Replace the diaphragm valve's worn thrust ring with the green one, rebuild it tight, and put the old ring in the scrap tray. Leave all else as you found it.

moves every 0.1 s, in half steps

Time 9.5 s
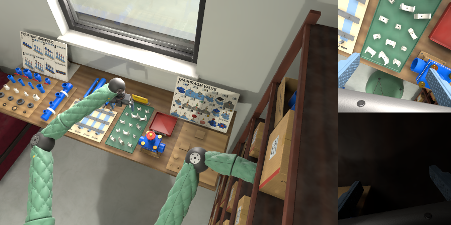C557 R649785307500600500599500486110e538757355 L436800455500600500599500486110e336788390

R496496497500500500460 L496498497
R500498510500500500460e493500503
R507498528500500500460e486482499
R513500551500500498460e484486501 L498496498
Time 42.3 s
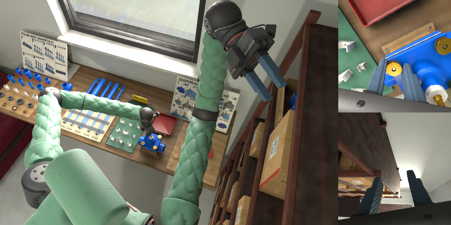C557 R559592326541513410519402495040e542708387 L473839435500600500549500413024e352746432

hold
L499496496502492500500
L501496496502454500500
L501496496500410500500
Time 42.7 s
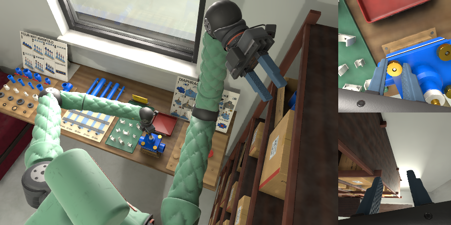C557 R559592326541513410519402495040e542708387 L472839435500600500560500420023e352747432

L501496496500388500500
L501496496500382500500
L501496496500382500500e504530491
L501496496500384500500
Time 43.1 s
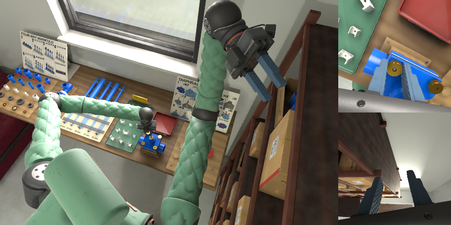C557 R559592326541513410519402495040e543708387 L472839435500600501600500501023e350753429

L501496496500384500500
L503496496500384500500
L503496496498384500500
L503496496500382500500
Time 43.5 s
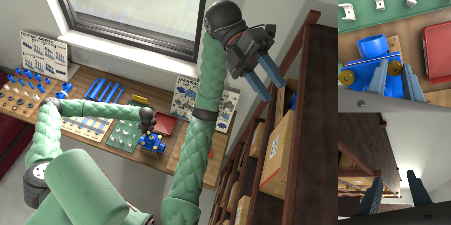C557 R559592326541513410519402495040e543708387 L472839435500600500572500569023e349759426

L503496496500384500500
L503496496500382500500e505532487
L503498496500384498500
L503496496500384498500
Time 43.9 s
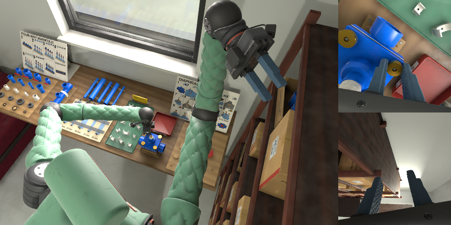C557 R559592326541513410519402495040e543708387 L472839435500600500485500599023e348766423

L503496496500382500500
L503496496500382500500
L503496496500382500500
L502496498500382498500
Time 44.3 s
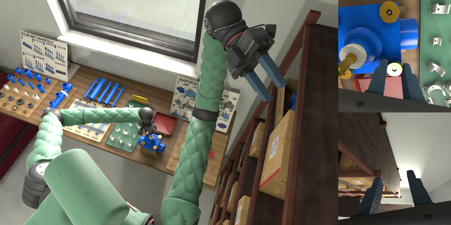C557 R559592326541513410519402495040e543708387 L472839435500600500415500553023e348774418

L502496498502384500500
L502496498502384500500e510538480
L502496498500382500500
L500496498500382500500
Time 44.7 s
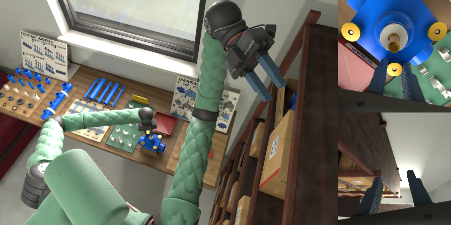C557 R559592326541513410519402495040e543708387 L472839435500600500404500472023e348782413

L500496498500386500500
L500496498500382500500
L501496496500384500500
L501496496500422500500
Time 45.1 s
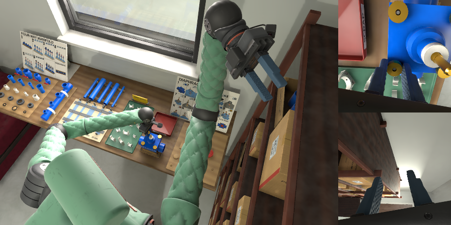C557 R559592326541513410519402495040e543708387 L472839435500600500456500410023e350792406

L501496496500470500500
hold
hold
hold
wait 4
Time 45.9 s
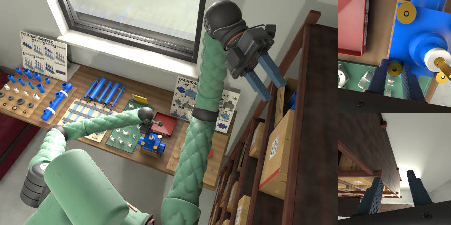C557 R559592326541513410519402495040e542708387 L472839435500600500461500408023e350794404

L501494496500500500515
L501494496500500500508
hold
hold
L500498498500522500500
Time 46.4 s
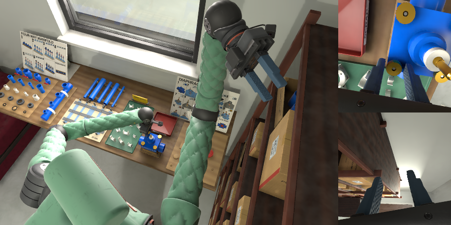C557 R559592326541513410519402495040e542708387 L472839434500600500461500408031e350793404

L500498498500570500500
L500498498502606500500
L502496498500618500500
L500496498500622500500
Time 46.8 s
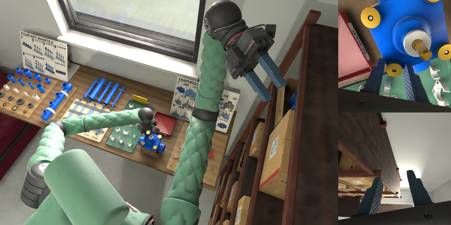C557 R559592326541513410519402495040e542708387 L472839434500600500412500452031e349786410

L500494498500618500500
L500496498500616500500
L500496498500616500500e504456531
L500496498500616500500
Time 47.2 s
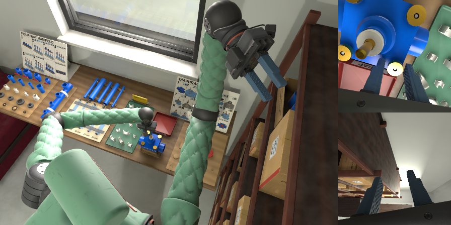C557 R559592326541513410519402495040e542708387 L472839435500600500406500535031e348776416

L501496496500616500500
L501498496500616500500
L500496498500614500500
L500496498500614500500
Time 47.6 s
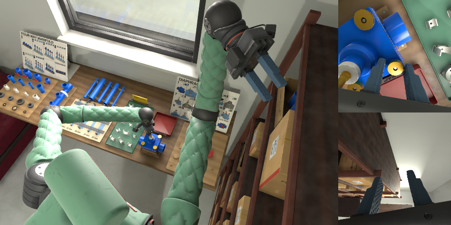C557 R559592326541513410519402495040e542708387 L472839435500600500464500593031e348768421

L501496496500618500500
L501496496500616500500
L500496498500616500500
L500496498500616500500
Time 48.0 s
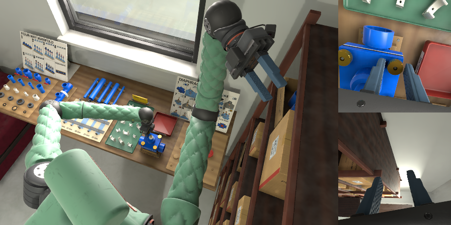C557 R559592326541513410519402495040e542708387 L472839434500600501546499589031e348762425

L500496498500618502500e514466521
L502496498500616502500
L503496496500616500500
L501496496498614500500
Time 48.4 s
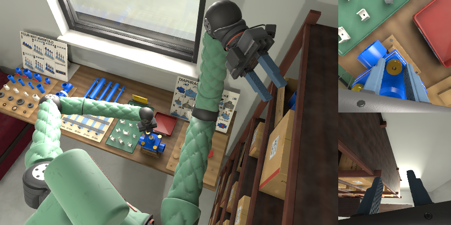C557 R559592326541513410519402495040e542708387 L472839435500600500597500523031e350755428

L498496498500616500500
L500496498500614500500
L501498496500616502500
L502496498500616500500e519470516
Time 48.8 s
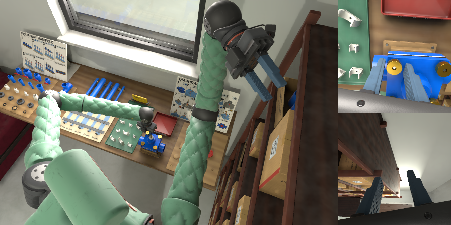C557 R558592326541513410519402495040e542708387 L472839434500600500581500442031e351749431

L500496498500596500484
L500496498500550500500
hold
hold
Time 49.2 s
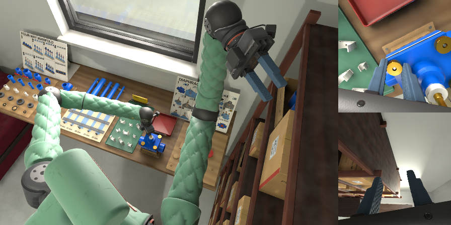C557 R559592326541513410519402495040e542708387 L472839435500600500548500412023e352745432

hold
hold
L501498496500478500491
L501498496500434500500
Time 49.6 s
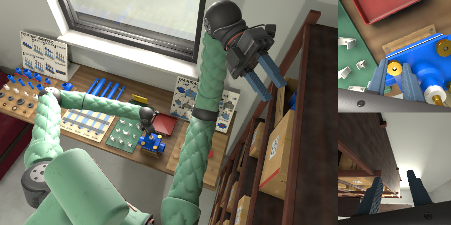C557 R559592326541513410519402495040e542708387 L472839435500600500559500419023e352745432

L501498496500400500500
L501498496500386500500
L501498496500384500500
L501498496500382500500
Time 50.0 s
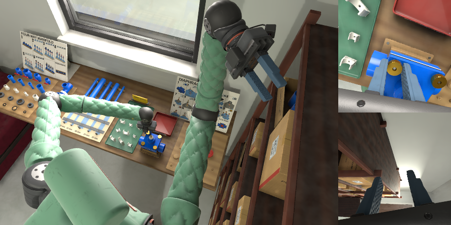C557 R559592326541513410519402495040e542708387 L472839435500600500599500488023e350751430

L501498496500380500500e504530491
L501498494500382500500
L503498494500382500500
L503498496500382500500
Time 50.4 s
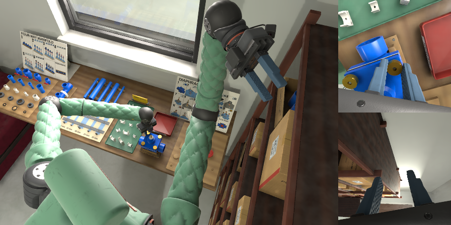C557 R559592326541513410519402495040e543708387 L472839435500600500574500567023e349757427

L501498496500384500500
L501498496500382500500
L503498496500384500500
L503498496500384500500
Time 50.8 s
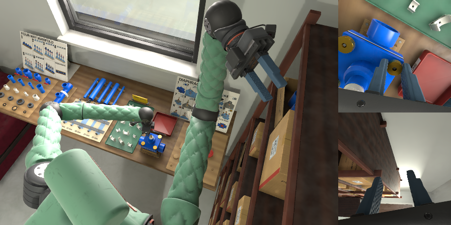C557 R559592326541513410519402495040e543708387 L472839435500600500498500600023e348765423

L503498496500382500500e505534485
L503498496500384498500
L503498496500384498500
L500498498500384500500
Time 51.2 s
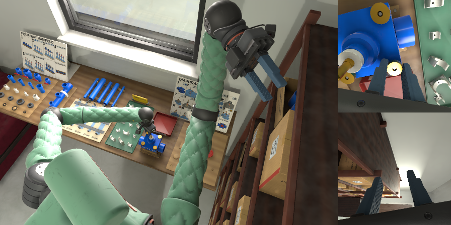C557 R559592326541513410519402495040e543708387 L472839434500600500424500565023e348772419

L500498498500382500500
L500498498500382500500
L503498496500382500500
L503498496500384500500
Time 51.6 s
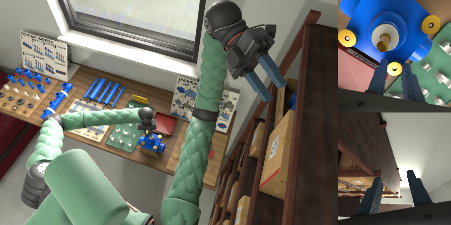C557 R559592326541513410519402495040e543708387 L472839435500600500401500484023e348780414

L500498498500384500500
L500498498500384500500e513542474
L501496496502380500500
L501498496500396500500
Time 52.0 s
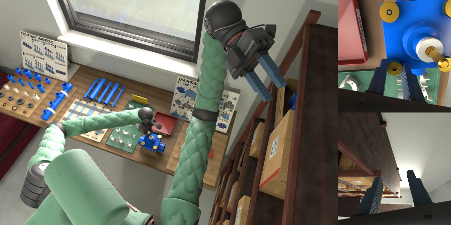C557 R559592326541513410519402495040e543708387 L472839435500600500447500415023e349789408

L501498496500442500500
hold
hold
L501498496500500500514
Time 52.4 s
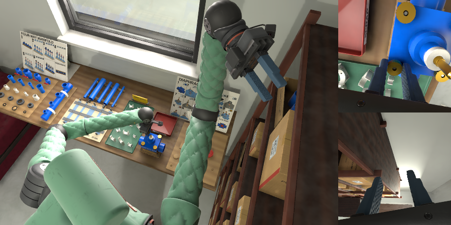C557 R559592326541513410519402495040e542708387 L472839435500600500462500408023e350793405

L501498496500500500508
hold
hold
L500496498500504500500
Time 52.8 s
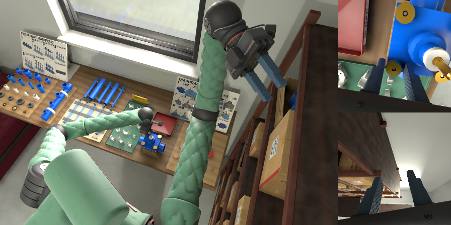C557 R559592326541513410519402495040e542708387 L472839434500600500462500408031e350793405

L500496498500542500500
L502496498500588500500
L502496500500614500500
L500496498500616500500
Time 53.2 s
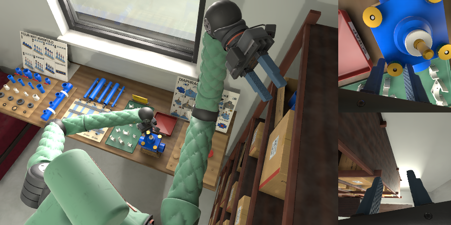C557 R559592326541513410519402495040e542708387 L472839435500600500414500449031e349786410

L500496498500614500500
L501496496500616500500
L500496498500614500500
L500496498500614500500
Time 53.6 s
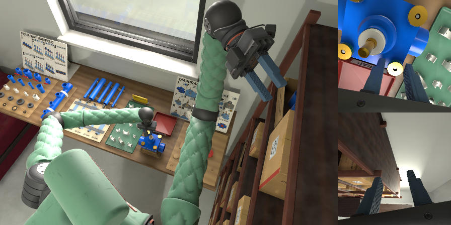C557 R559592326541513410519402495040e542708387 L472839435499600500402499521031e348778416

L500496498500614500500
L501496496500614500500e507460526
L501496496498614500500
L500496498498616500500
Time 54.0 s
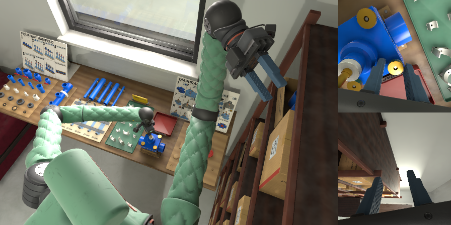C557 R559592326541513410519402495040e542708387 L472839435500600500460500592031e348769421

L500498498500618500500
L500496498500616500500
L501496496500614500500
L503496496500614500500
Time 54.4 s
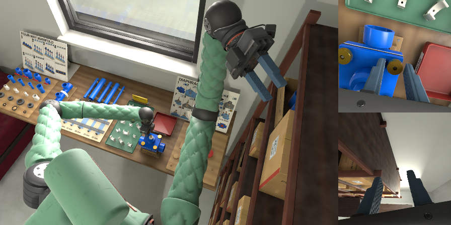C557 R559592326541513410519402495040e542708387 L472839434500600500544500590031e348762424

L500496498500616500500
L500496498500616500500
L500496498500614500500e515468519
L501496496500614500500
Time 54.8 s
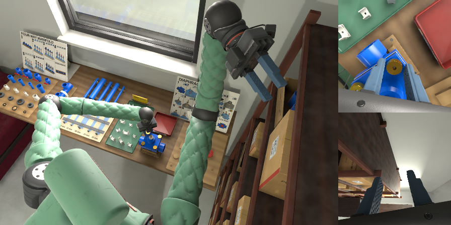C557 R559592326541513410519402495040e542708387 L472839435500600501596500527031e349755428

L500496498500616502500
L500498498500618502500
L503496496500614500500
L501496496500614500500
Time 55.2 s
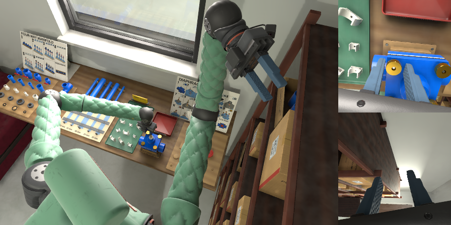C557 R559592326541513410519402495040e542708387 L472839434500600500583500445031e351749431

L500496498500614500484
L500496498500582502500
L501498496500534502500
L501498496500508500500
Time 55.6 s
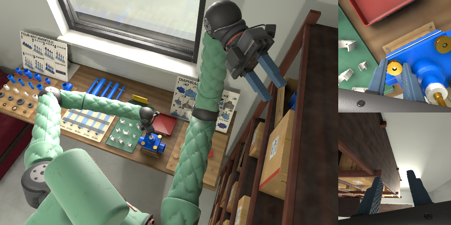C557 R559592326541513410519402495040e542708387 L472839435500600500549500413023e352745432

L501496496500498500500
L501496496500466500491
L501496496500420500500e505516497
L501496496500392500500
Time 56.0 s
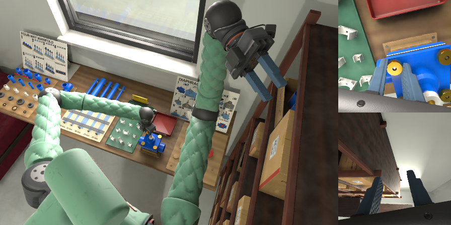C557 R559592326541513410519402495040e543708387 L472839435500600500577500437023e352746432

L503496496500382500500
L501496496500384500500
L501498496500384500500
L501496496500382500500
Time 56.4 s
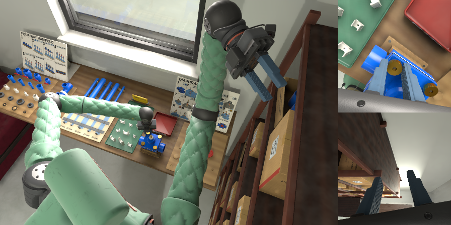C557 R559592326541513410519402495040e543708387 L472839435500600500599500517023e350753429

L503496496500384500500
L503496496500384500500
L503498496500382500500
L501498496500384500500
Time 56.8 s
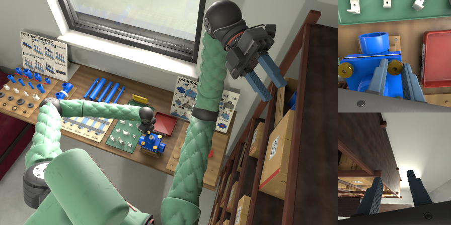C557 R559592326541513410519402495040e543708387 L472839435500600500553500585023e349760426

L501498496500384500500e503532486
L501496496500382500500
L503496496500382500500
L503496496500382500500
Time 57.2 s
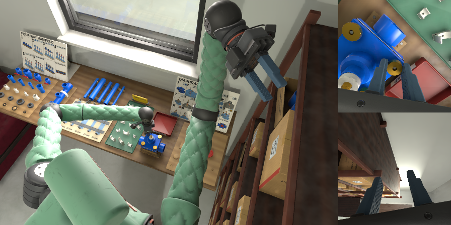C557 R559592326541513410519402495040e543708387 L472838435500600500471500596023e348766422

L503496496500380500500
L501496496500384500500
L501496496500384500500
L503496496500384500500
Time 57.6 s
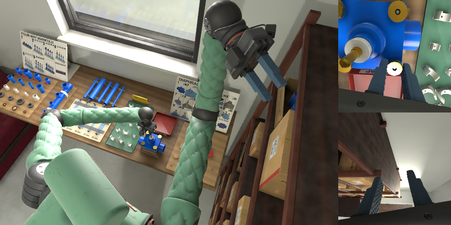C557 R559592326541513410519402495040e543708387 L472838435500600500409500540023e347774418

L503496496500382500500e510538480
L503496496502384500500
L500498498500384500500
L500498498500382500500
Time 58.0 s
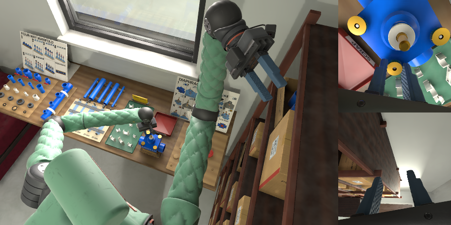C557 R559592326541513410519402495040e543708387 L472838435500600500406500467023e348782412

L501496496500382500500
L501496496500378500500
L501498496500408500500
L501498496500458500500
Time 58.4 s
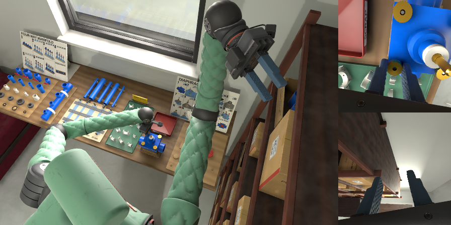C557 R559592326541513410519402495040e542708387 L472838435500600500460500409023e350792406

hold
hold
L501498496500500500515
L501498496500500500508
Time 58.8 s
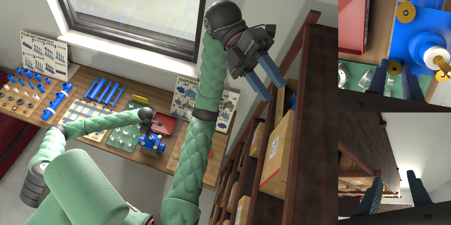C557 R559592326541513410519402495040e542708387 L472838435500600500461500408024e350792405

hold
L500496498
hold
L500496498500532500500
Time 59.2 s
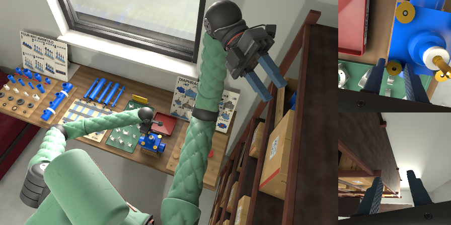C557 R559592326541513410519402495040e542708387 L472838434500600500459500409031e350792405

L500498498500580500500
L502496500500610500500
L502496498500618500500
L500496498500614500500
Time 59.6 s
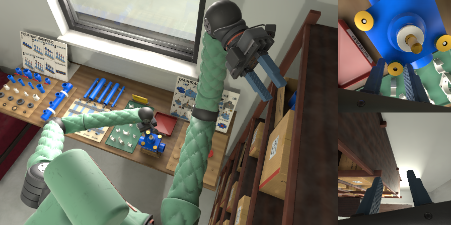C557 R559592327541513410519402495040e542708387 L472839435500600500407500464031e349784411

L501496496500616500500e502456533
L501496496500616500500
L498496498500614500500
L500496498500614500500
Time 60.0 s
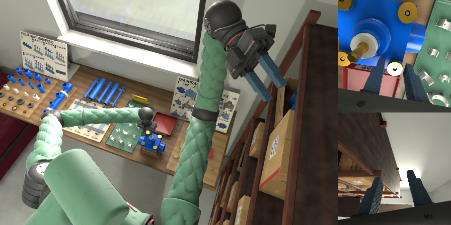C557 R559592326541513410519402495040e542708387 L472839435500600500411500546031e348775417

L502496498500616500500
L501496496500618500500
L500496498500618500500
L500496498500618500500
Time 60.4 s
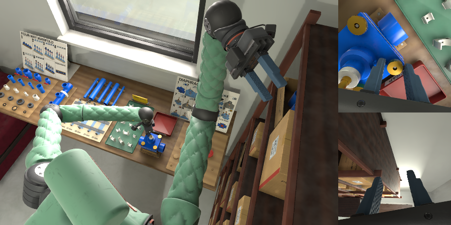C557 R559592326541513410519402495040e542708387 L472838435500600501468499595031e348768421

L501496496500614500500e512466523
L501496496500616500500
L500496498500614500500
L500498498500614502500
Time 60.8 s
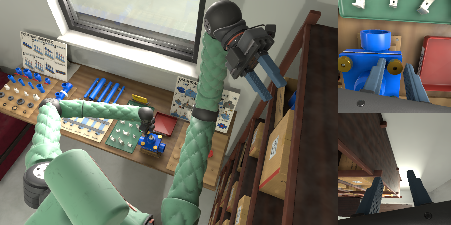C557 R559592326541513410519402495040e542708387 L472838435500600501559499581031e348760425

L501496496500614502500
L501496496500614500500
L500496498498614500500
L500496498500614500500e517468518
